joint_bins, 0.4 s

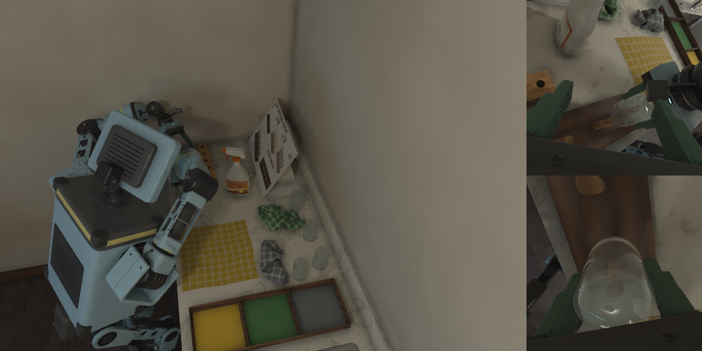R joints 146 -9 -117 86 -53 65 18, 420 104 88, 0 0 -100, 88 -48 0, 59. L joints 116 65 -77 97 -42 67 -26, 515 230 225, 10 -84 -53, -84 -36 41, 80. Torso joints 424. Base. Camera -115 -1002 1396, 47 52 -71, 75 -66 1

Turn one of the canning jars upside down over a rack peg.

129 129 129 129 128 128 128 179 128 128 128 129 128 128 128 185 128 128 128 128
